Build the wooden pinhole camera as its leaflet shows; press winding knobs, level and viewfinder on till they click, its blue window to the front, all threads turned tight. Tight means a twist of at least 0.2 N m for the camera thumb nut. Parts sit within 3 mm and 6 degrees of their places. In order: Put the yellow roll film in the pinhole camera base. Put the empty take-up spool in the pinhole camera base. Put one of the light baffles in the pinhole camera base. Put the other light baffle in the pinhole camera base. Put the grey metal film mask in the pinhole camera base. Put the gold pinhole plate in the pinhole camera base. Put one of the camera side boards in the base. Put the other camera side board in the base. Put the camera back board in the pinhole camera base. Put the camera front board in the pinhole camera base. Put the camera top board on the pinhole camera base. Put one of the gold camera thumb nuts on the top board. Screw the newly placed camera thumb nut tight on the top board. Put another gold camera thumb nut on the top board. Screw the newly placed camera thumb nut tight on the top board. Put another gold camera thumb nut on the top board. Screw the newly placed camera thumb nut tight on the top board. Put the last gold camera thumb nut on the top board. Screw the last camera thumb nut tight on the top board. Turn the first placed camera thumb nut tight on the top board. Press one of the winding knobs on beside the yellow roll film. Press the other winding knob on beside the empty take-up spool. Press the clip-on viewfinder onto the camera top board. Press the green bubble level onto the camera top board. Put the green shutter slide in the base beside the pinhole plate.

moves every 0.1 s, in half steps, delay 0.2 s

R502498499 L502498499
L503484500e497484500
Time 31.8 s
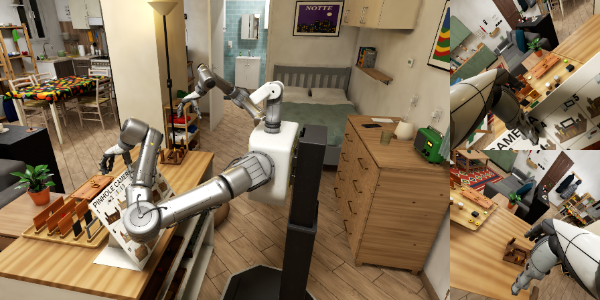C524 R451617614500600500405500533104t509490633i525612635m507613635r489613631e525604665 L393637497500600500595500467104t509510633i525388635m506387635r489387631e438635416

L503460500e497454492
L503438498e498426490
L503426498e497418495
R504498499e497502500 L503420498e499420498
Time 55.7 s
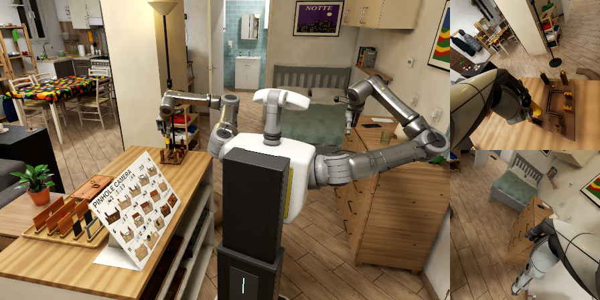C524 R650617572500600500544500590104t509490633i525612635m507613635r489613631e691605491 L411652636502600501557499418014t516465634i526433635m507438635r488454560e505601616

L500502497t500490497
L501520494500502500500t500490497
L500542490500504500500t500490497
L500562490t500490497
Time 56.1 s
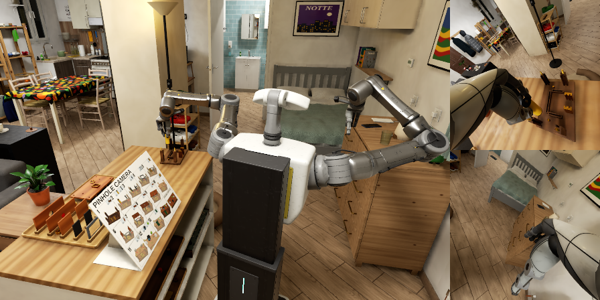C524 R650617572500600500544500590104t509490633i525612635m507613635r489613631e691605491 L411652636502600502556500417014t516465634i526433635m507438635r488454560e505601616

L501570494t500490497
L500570497t500490497
L499562498t500489497e500532503
L500544497t500490497e498520501
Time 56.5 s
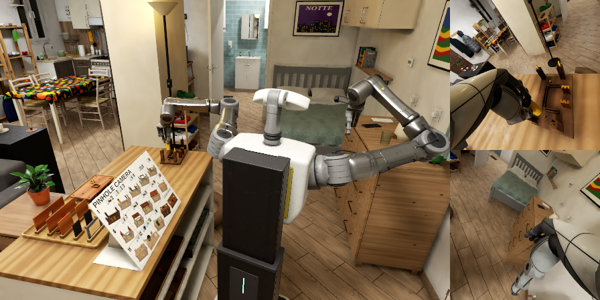C524 R650617572500600500544500590104t509490633i525612635m507613635r489613631e691605491 L412664635502600502555500416014t516465634i526433635m507438635r488454560e504608616

L500526497t500489497e498516501
L500510497t500490497
L500502497500500500500t500490497
Lt500490497
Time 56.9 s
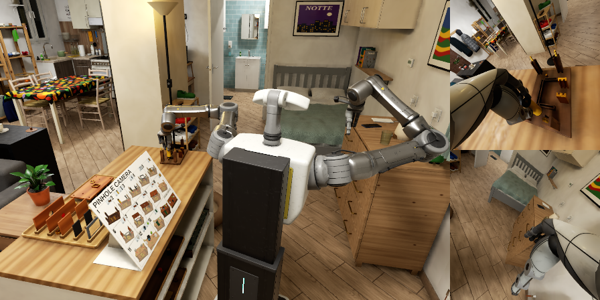C524 R650617572500600500544500590104t509490633i525612635m507613635r489613631e691605491 L411674635502600502555500416014t516465634i526433635m507438635r488454560e504612617

Lt500490497
Lt500490497
Lt500490497
Lt500490497
L499496498t500490497
Lt500490497
Lt501490497
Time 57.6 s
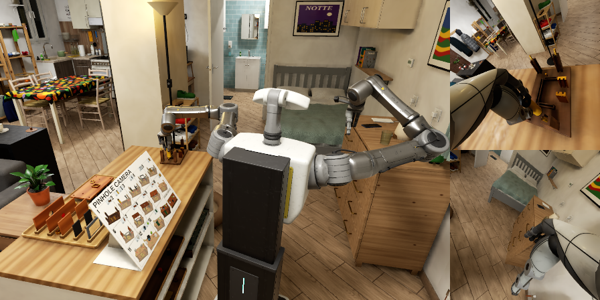C524 R650617572500600500544500590104t509490633i525612635m507613635r489613631e691604491 L412675635502600502555500416014t516465634i526433635m507438635r488454560e504613617

Lt501490497
Lt501490497
L500500497t501490497
L500504500499500498500t501490498
L500508500t501490498
L499510498t501490497
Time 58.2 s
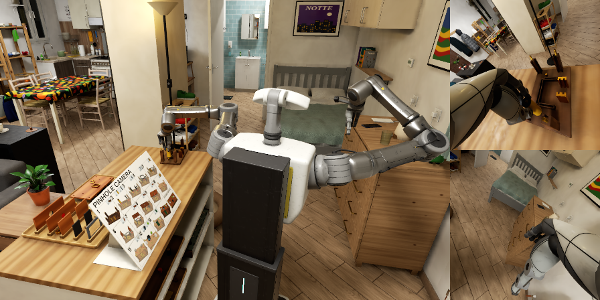C524 R650617572500600500544500590104t509490633i525612635m507613635r489613631e691604491 L411674635502600502555500416014t516465634i526433635m507438635r488454560e504613617

L500510497
L500510497
L500510497
L500512497t501489497
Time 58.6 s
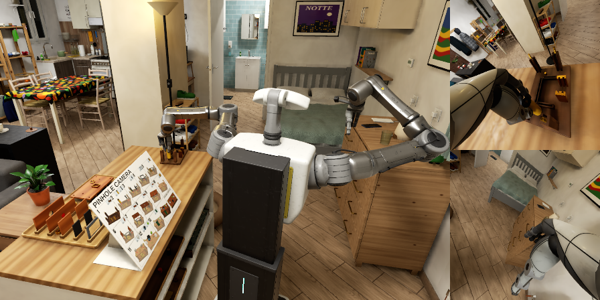C524 R650617572500600500544500590104t509490633i525612635m507613635r489613631e691604491 L411677635503600501555499416014t516465634i526433635m507438635r488454560e503614617

L499516498t501487496i498508497m500504498
L497498500t501486496i498509497
L498492501t501486496i498510497
Lt501486496m499504498
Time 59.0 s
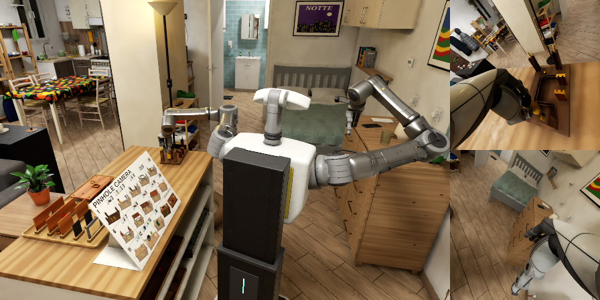C524 R650617571500600500544500590104t509490633i525612635m507613635r489613631e691604491 L412678635503600501555499416012t516465633i526432635m507440634r488454560e503616617

Lt501486496i498512496
Lt501487496i498513496m500503499
Lt501486496m500501500
L500498497t500491498i499511497m500498502
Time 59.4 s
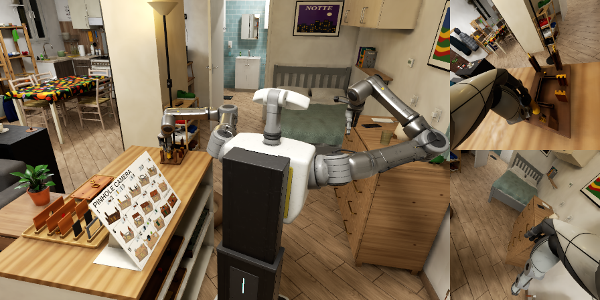C524 R650617572500600500544500590104t509490633i525612635m507613635r489613631e691604491 L411677636503600501555499416009t516463633i525431635m506444632r488454560e503615617

L499500496498500501500t500491498
L501502494t500491497
L501500494t500491497i498509497m500501499
Lt500495498i498506498m500499499
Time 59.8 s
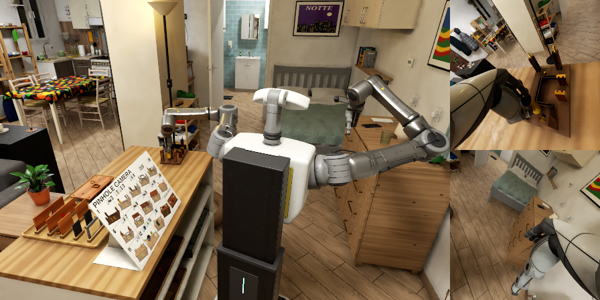C524 R650617572500600500544500590104t509490633i525612635m507613635r489613631e691604491 L411678635503600501555499416010t516464634i526432635m506443634r488454560e503615617

L500498497t500495499m500499500
Lt500493498i499507498
L502498499t500491498i499508498m500501500
L503498500t500489497
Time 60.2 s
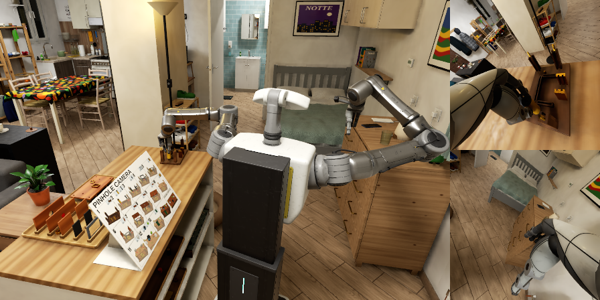C524 R650617572500600500544500590104t509490633i525612635m507613635r489613631e691604491 L412678635502600500555499416012t516465634i525432635m506442633r488454560e504616617

Lt500494498i499506498m500499500
L500498500t500494498i499507498
L497498500t500492498i499508498m500501500
Lt500494498i499506498m501500500
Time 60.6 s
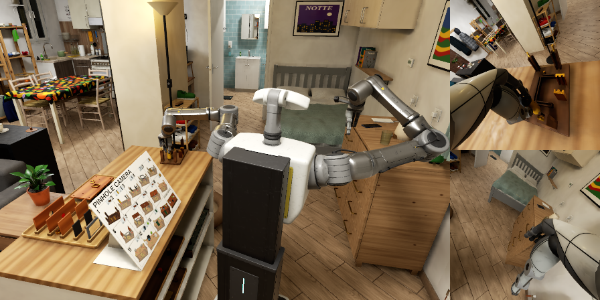C524 R650617572500600500544500590104t509490633i525612635m507613635r489613631e691604491 L412678635502600500555499416011t516464634i526432636m506443633r488454560e504616617

L496500498t500494498r500500501
L497500495t500494498
Lt500492498i499507498
Lt500491498i498508498m499501500
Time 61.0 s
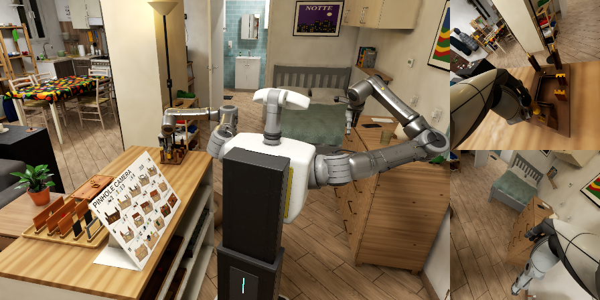C524 R650617572500600500544500590104t509490633i525612635m507613635r489613631e691604491 L412678636502600500555499416012t516465634i526432635m507442633r488454560e504616617

L501496494t500490498i498509498m499502500r500500499
Lt500490497m500502499
L503498498t500489497i499510497
Lt500489497
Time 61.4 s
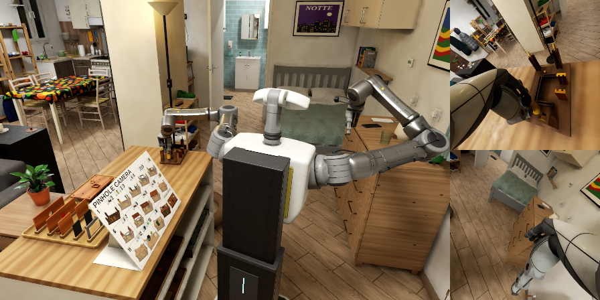C524 R650617572500600500544500590104t509490633i525612635m507613635r489613631e691604491 L411678635502600500555499416011t516465634i525432636m506443634r488454561e503616617

Lt500489497m500501500
Lt500489497
L499498498t500489497
Lt500489497
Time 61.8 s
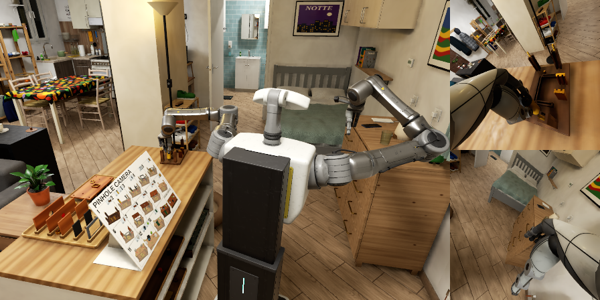C524 R650617572500600500544500590104t509490633i525612635m507613635r489613631e691604491 L412678635502600500555499416010t516464634i526432636m507443633r488454560e504616617

Lt500489497
Lt500489497
L499500498t500489497
L499504498t500489497
L500506497t500489497i498510497
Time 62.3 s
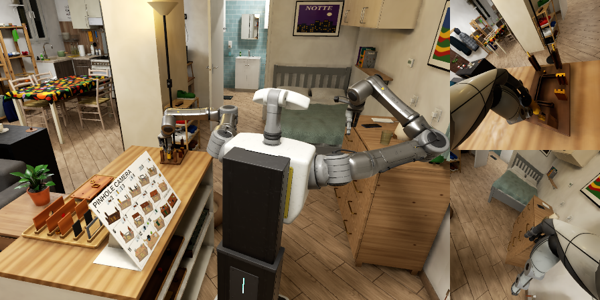C524 R650617572500600500544500590104t509490633i525612635m507613635r489613631e691604491 L412678635502600500555499416010t516464634i526432636m507443633r488454560e504616617

L502510499t501488497
L500514500t501486496i498511496m500502499
L499500498t501484495i498512496
Lt501484495m500503499
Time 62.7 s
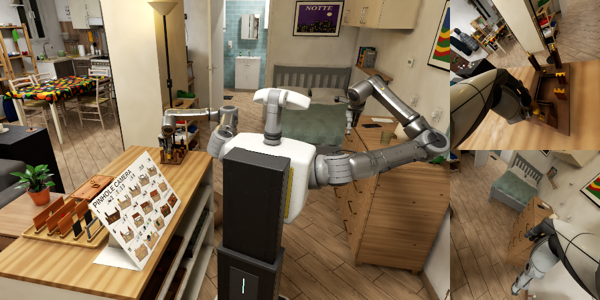C524 R650617571500600500544500590104t509490633i525612635m507613635r489613631e691604491 L412679635502600500555499416010t516464634i526433635m507444633r488454560e504616617

Lt501485495
Lt501485495i497513496
Lt501485495m499501499
Lt501485495
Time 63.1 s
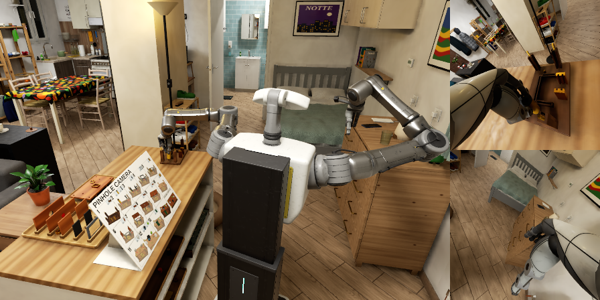C524 R650617572500600500544500590104t509490633i525612635m507613635r489613631e691604491 L411679635502600500555499416009t516464634i526432636m507446633r488454560e504617617

L500496500t500488496i498513496m500499500
L500490500t500490497i499512496m501498501
L500482497t500490497
L500478497t500490497
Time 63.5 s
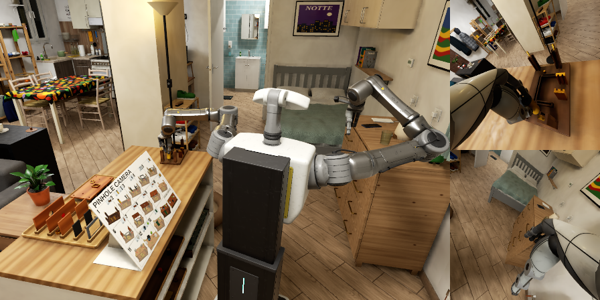C524 R650617572500600500544500590104t509490633i525612635m507613635r489613631e691604491 L412678635502600500555499416009t516464634i526432636m506446632r488454560e504616617

L499478498t500490498i497511497
Lt500490498
L499494498t500489497
L499498498502500499500t500489497
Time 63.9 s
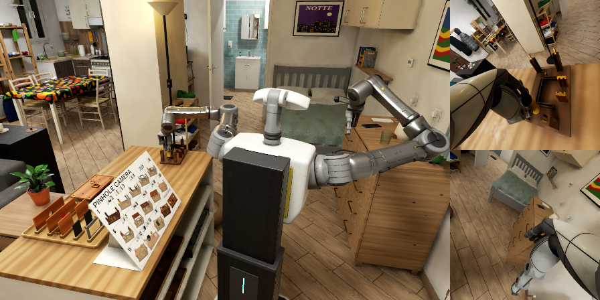C524 R650617572500600500544500590104t509490633i525612635m507613635r489613631e691604491 L412675635502600500555499416010t516464634i526432636m507445633r488454560e504614617

Lt500489497
L500498497t500490497
L500498497499510498500t500490497
L499498498500520497500t500489497
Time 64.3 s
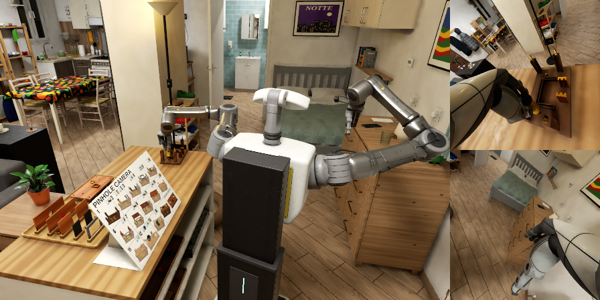C524 R650617572500600500544500590104t509490633i525612635m507613635r489613631e691604491 L411675635503600501555499416010t516464634i525432636m507445633r488454560e503614617

L496500498501528494500t500489497
L495500496501532494500t500489497
L493500497500536493500t500488496i499512496
L496500498500536493500t500486495i498513495m500501500
